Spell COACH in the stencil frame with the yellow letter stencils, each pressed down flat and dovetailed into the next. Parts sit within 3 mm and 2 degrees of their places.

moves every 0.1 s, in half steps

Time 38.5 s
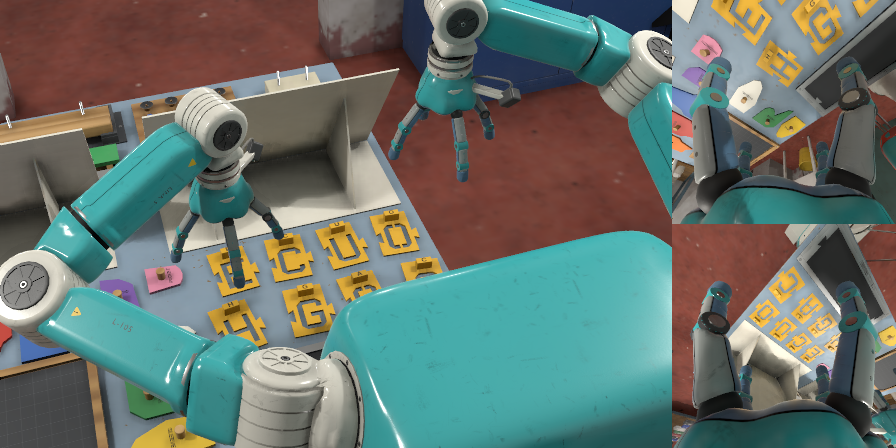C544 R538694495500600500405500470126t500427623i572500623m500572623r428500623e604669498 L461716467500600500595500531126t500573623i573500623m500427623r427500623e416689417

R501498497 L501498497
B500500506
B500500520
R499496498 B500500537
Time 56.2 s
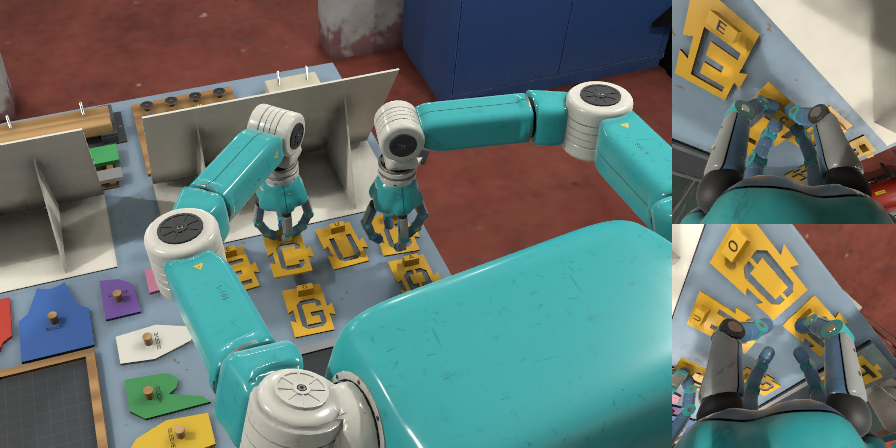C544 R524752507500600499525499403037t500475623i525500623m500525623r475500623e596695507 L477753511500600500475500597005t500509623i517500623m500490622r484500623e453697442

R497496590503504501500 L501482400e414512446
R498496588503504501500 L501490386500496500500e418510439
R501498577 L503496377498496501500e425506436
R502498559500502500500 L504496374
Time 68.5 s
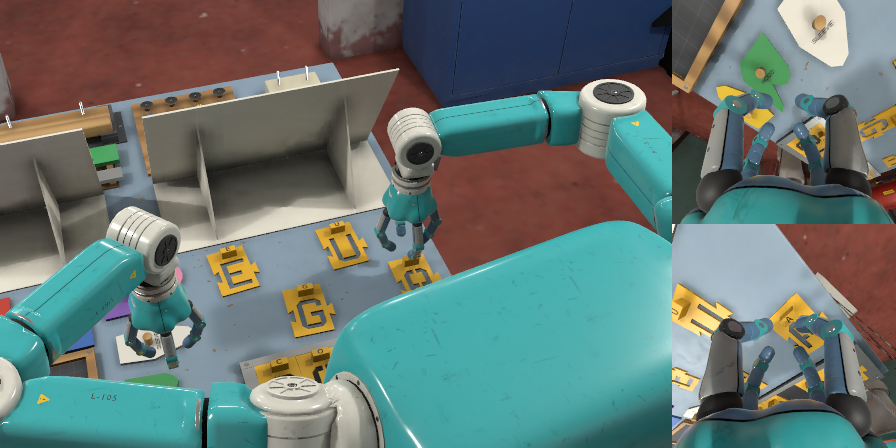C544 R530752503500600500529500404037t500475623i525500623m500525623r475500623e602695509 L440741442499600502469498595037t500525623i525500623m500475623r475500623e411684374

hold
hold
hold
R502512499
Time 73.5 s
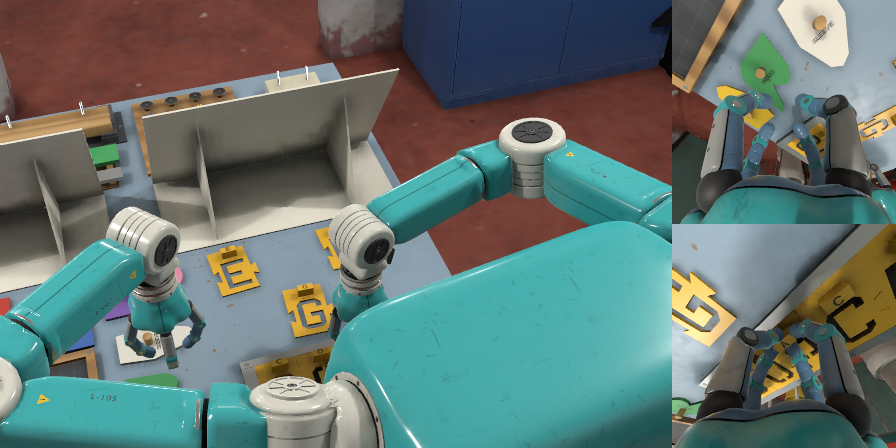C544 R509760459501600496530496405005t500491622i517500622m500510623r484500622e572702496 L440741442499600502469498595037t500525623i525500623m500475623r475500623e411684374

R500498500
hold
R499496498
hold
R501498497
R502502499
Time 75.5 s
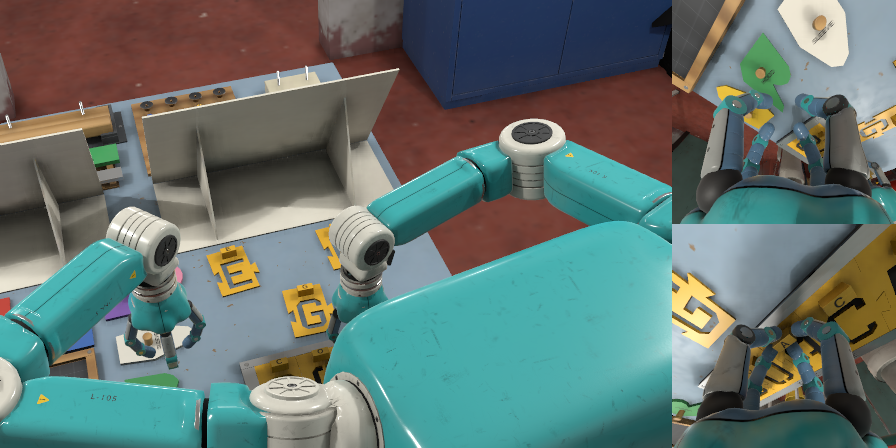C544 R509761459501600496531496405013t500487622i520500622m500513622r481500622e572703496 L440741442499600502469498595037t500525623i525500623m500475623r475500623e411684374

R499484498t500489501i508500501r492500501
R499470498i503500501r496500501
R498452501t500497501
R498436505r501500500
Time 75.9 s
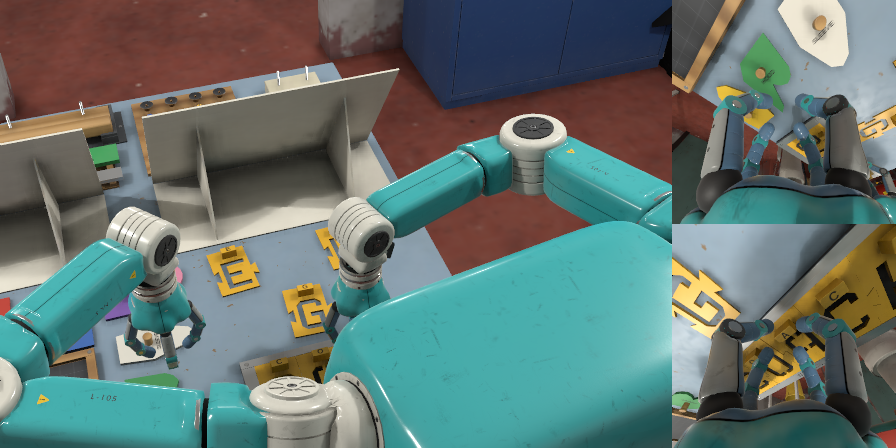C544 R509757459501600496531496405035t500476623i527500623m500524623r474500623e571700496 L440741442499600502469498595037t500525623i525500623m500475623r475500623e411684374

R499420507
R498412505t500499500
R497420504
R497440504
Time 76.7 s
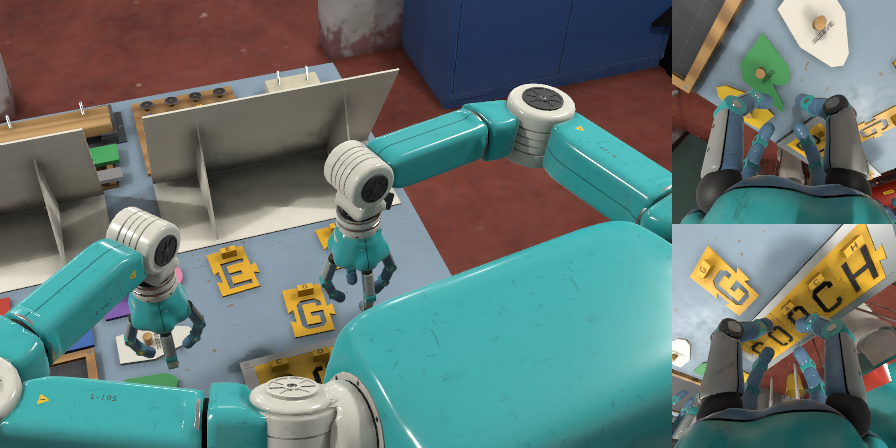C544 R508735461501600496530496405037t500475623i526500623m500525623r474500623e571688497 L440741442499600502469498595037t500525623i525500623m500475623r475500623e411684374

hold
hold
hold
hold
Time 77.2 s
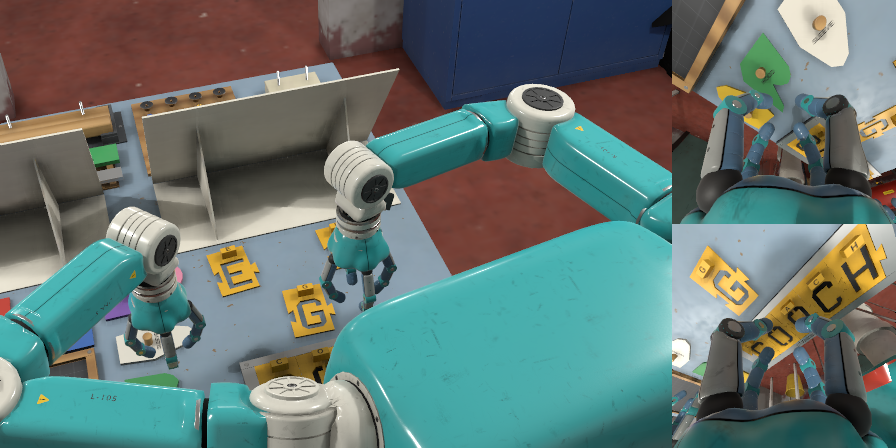C544 R508735461501600496530496405037t500475623i526500623m500525623r474500623e571688497 L440741442499600502469498595037t500525623i525500623m500475623r475500623e411684374

done
